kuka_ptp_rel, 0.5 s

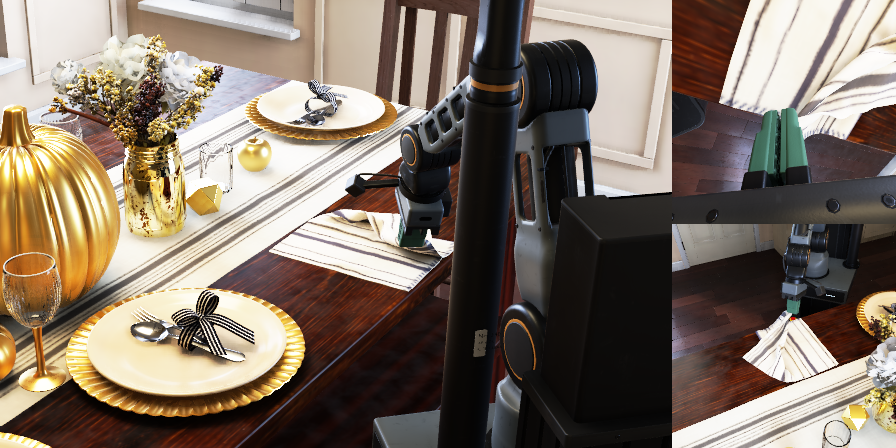R joints -7 11 118 -4 32 -75, 496 50 833, 31 1 -95, 95 -9 31, 2. Torso joints 335. Camera -1000 560 1620, 87 -23 -44, -24 -97 3

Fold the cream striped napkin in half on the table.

PTP_REL {A1 -4.62, A2 1.21, A3 7.89, A4 -5.28, A5 -8.61, A6 5.14}
GRIP(0.0)
